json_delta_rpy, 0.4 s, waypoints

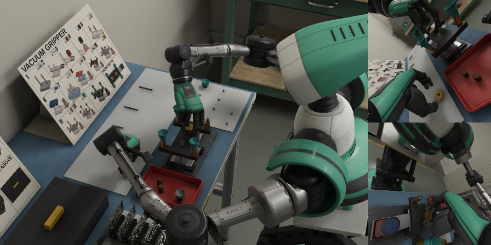R 439 -18 109, 10 14 -99, -77 64 1, 25, tips 15 29 124, 24 67 125, 6 70 125, -10 40 65, -22 39 59. L 572 147 54, 16 -1 -99, 0 100 -1, 40, tips 15 -20 125, 24 -74 126, 6 -74 125, -10 -40 66, -21 -39 60. Base. Camera 28 1088 1169, 27 -70 -66, -93 -37 0

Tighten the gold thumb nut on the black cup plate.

{"right": {"position": {"x": -1.2, "y": -1.3, "z": 0.1}, "rotation": {"roll": -0.7, "pitch": -0.4, "yaw": -20.3}, "grip": 0.07, "thumb": {"thumb_x": 0.8, "thumb_y": 5.9, "thumb_z": -1.9}, "index": {"index_x": -1.0, "index_y": -2.6, "index_z": -0.9}, "middle": {"middle_x": 0.0, "middle_y": -4.0, "middle_z": -1.0}, "ring": {"ring_x": 0.0, "ring_y": 0.1, "ring_z": -2.5}, "little": {"little_x": 1.0, "little_y": 1.0, "little_z": -1.6}}, "left": {"position": {"x": -0.8, "y": -0.8, "z": 0.5}, "thumb": {"thumb_x": 0.1, "thumb_y": 0.2, "thumb_z": 0.0}, "index": {"index_x": -0.1, "index_y": 0.5, "index_z": 0.2}, "middle": {"middle_x": 0.0, "middle_y": -0.2, "middle_z": 0.1}, "ring": {"ring_x": -0.1, "ring_y": 0.1, "ring_z": -0.8}, "little": {"little_x": 0.2, "little_y": 0.0, "little_z": 0.1}}, "base": {"forward": 0.0, "left": 0.1, "turn_left": 0.0}}
